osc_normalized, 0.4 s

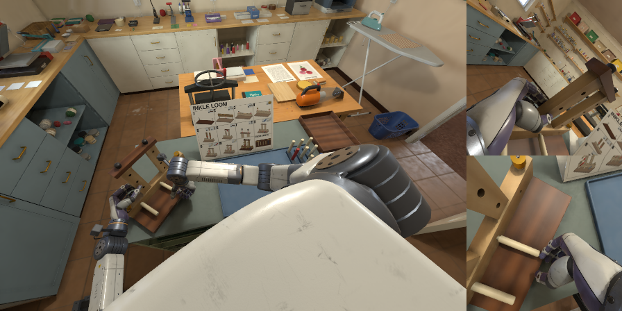R 465 3 923, -4 67 -74, 26 -71 -65, 25, tips 15 27 124, 21 67 125, 4 67 126, -13 68 122, -27 69 109. L 559 115 1001, 40 -91 -8, -92 -40 -1, 16, tips 14 -30 124, 19 -61 126, 4 -62 125, -13 -62 121, -27 -59 108. Base. Camera 104 -44 1610, 45 -34 -82, -61 -79 0

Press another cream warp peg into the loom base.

[0.063, 0.037, 0.021, 0.000, 0.000, 0.000, 0.47, 0.000, 0.000, 0.000, 0.000, 0.000, 0.000, 0.000, 0.000, 0.000, 0.000, 0.000, 0.000, 0.000, 0.000, 0.000, -0.010, -0.004, -0.007, 0.000, 0.000, 0.000, 0.97, 0.028, -0.003, -0.003, 0.000, -0.006, 0.005, 0.000, 0.000, 0.000, 0.000, 0.000, 0.000, 0.000, 0.000, 0.000, 0.000, 0.000, 0.000]
